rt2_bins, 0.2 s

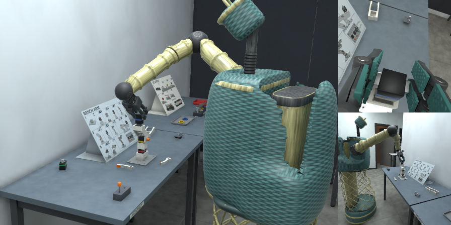R 697 -145 273, 20 -74 -64, -97 -25 -1, 45. Base. Camera -512 1289 764, 56 -79 -25, -81 -59 3

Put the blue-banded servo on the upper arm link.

0 129 129 123 127 129 128 174 128 128 128
